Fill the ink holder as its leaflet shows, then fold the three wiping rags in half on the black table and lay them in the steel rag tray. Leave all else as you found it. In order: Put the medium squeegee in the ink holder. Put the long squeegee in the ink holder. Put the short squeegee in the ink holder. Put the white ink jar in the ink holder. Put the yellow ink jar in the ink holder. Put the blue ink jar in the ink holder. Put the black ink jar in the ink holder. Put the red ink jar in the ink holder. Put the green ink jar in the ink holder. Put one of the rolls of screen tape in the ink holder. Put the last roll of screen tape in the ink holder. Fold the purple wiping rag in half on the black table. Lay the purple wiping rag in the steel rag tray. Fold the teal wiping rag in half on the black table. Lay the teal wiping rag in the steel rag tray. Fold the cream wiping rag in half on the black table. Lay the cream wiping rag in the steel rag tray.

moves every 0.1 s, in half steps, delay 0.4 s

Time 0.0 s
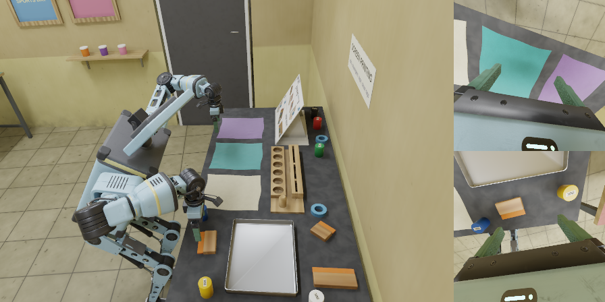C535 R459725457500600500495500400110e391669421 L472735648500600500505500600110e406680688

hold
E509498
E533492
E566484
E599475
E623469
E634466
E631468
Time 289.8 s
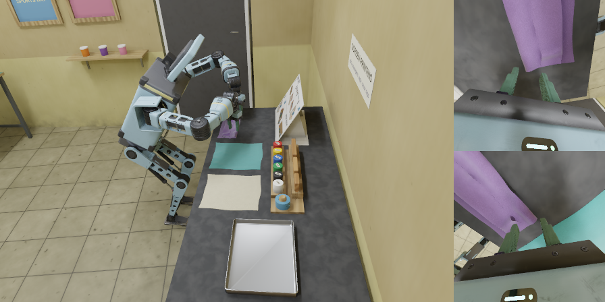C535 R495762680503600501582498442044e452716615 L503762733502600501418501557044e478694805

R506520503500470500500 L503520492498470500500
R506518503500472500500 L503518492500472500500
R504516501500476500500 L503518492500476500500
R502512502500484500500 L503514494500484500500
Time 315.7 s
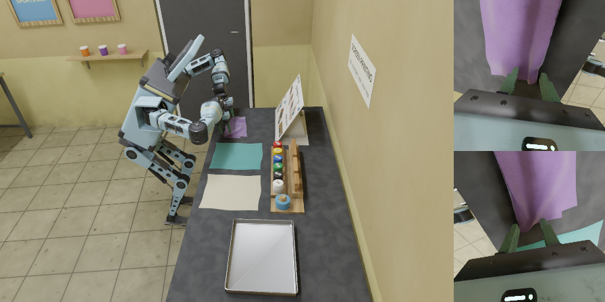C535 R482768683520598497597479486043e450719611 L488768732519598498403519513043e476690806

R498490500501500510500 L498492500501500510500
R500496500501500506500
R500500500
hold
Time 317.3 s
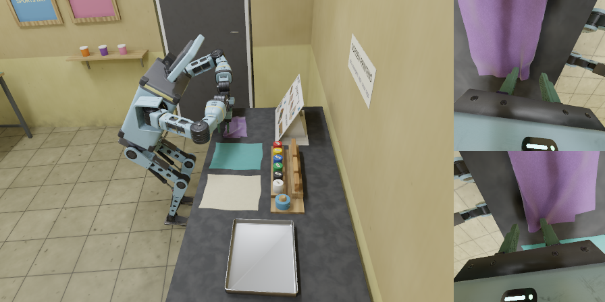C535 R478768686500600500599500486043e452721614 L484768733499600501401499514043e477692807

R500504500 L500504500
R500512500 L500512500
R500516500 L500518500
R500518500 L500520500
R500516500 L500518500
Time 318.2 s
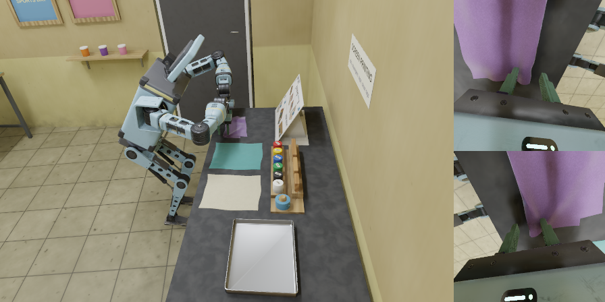C535 R478773686500600500599500486043e452723614 L483772733499600501401499514043e477695806

R500508500 L500508500
R500508500 L500508500
R500508500
hold
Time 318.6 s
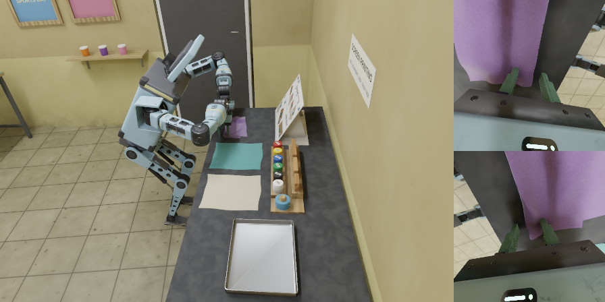C535 R478774686500600500599500486043e451724614 L483774733499600501401499514043e478696806

hold
hold
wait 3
R500508500500500502496 L500508500498500502496
R498508500
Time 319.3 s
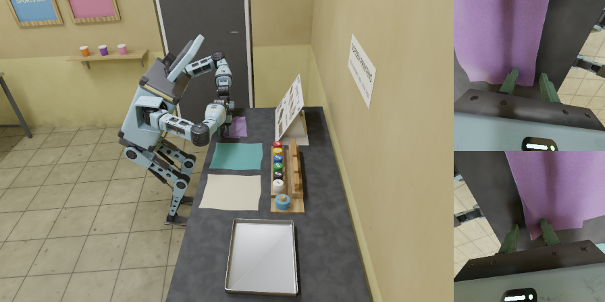C535 R478775686501600500599499486043e451725614 L483775733500600501401500514043e478696806

R494508501502498502495 L498506500500500502496
R492506501
R490508501500500502495 L498506500500500502495
R492508501 L498508500
R492508501501500504495 L498508500501500504495
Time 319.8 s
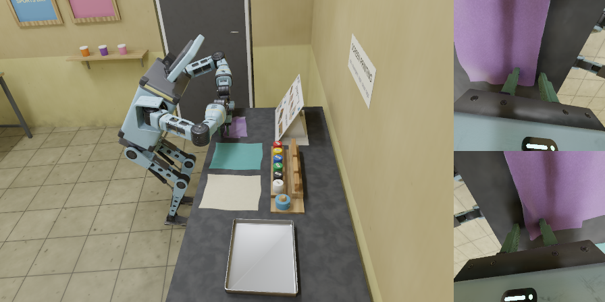C535 R478775686501600500599499486035e451725614 L484775733501600500401501514036e478696806

R492508501
R492508501501500504495 L496506502500500502495
R490508501
R490508501500500502495 L498508502500498502495
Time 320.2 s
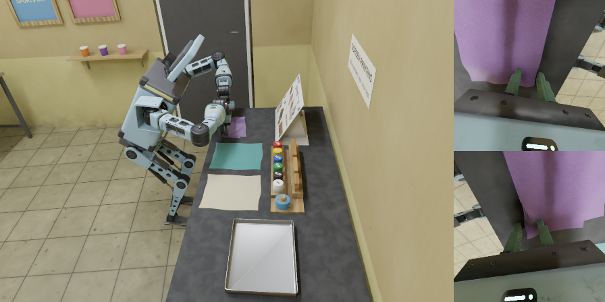C535 R477775687502600500599498487026e451725614 L484775732501600500401501514027e478696806

R490508501
R492508501501500504495 L500508500500500502494
R492508501
R492508501501500504496 L502506502500500502495
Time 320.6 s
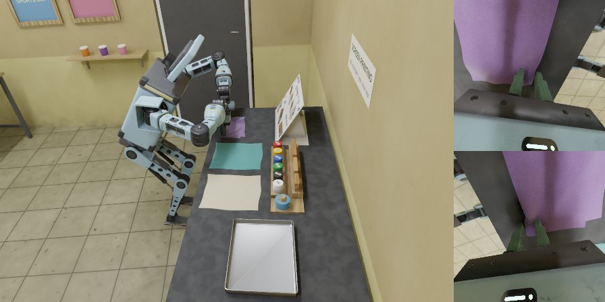C535 R476775687502600500599498487018e451725614 L484775733501600500401500514019e478696806

R490508501
R490508501500500502497 L504508501500500500495
hold
R494508501500500502495 L502508504500500500495
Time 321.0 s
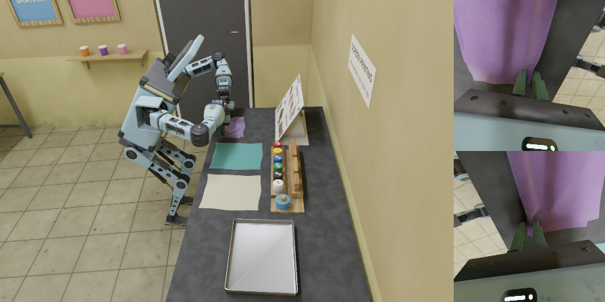C535 R475775687501600500599499486011e451725613 L483775732500600500401500514012e478696806

L502508504500500500495
hold
hold
hold
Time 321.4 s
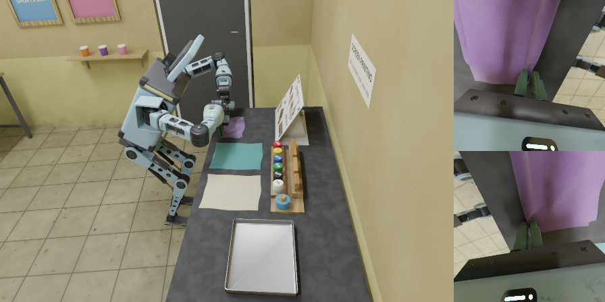C535 R474775687502600500599498486002e451725613 L484774732500600500401500514006e478696806

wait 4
L502506504
hold
R496506502
L502508502
R496508501
hold
hold
hold
L502506504
hold
